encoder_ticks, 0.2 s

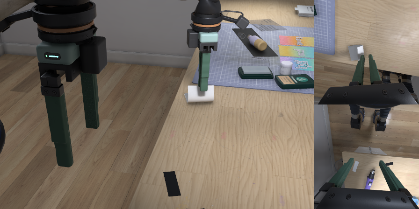R joints 105 15 -87 104 -74 92 -90, 347 -2 950, 0 0 -100, 0 100 0, 80. L joints 70 68 -69 79 -97 91 27, 455 469 821, -1 0 -100, 30 -95 0, 12. Torso joints 257. Camera 548 -410 1231, -20 86 -47, 97 23 -1
3243,2214,1054,3235,1201,3099,1029,80,2847,2823,1259,2950,940,3085,2361,12,257

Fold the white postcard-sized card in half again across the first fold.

3242,2214,1054,3234,1201,3099,1029,80,2842,2817,1257,2941,937,3078,2370,12,257
